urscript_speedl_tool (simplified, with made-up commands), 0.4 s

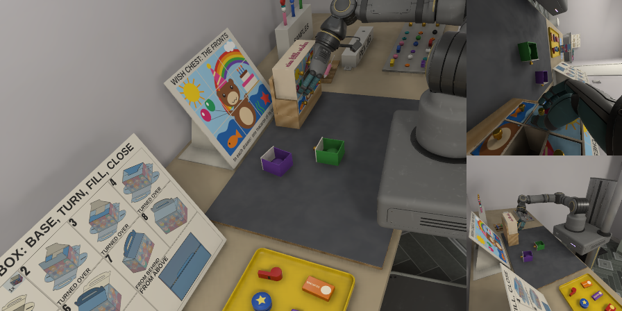R 87 559 970, -53 83 18, -32 0 -95, 24, tips 12 21 105, 18 57 105, 3 57 105. Base. Camera 677, -12 61 79, 98 19 0

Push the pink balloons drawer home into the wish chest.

speedl(in_tool([0.018, 0.003, -0.011, 0.00, 0.00, 0.00]), a=5)
rq_move(180)
set_thumb([0.000, 0.000, 0.000])
set_index([0.000, 0.000, 0.000])
set_middle([0.000, 0.000, 0.000])
set_base([0.000, 0.000, 0.000])
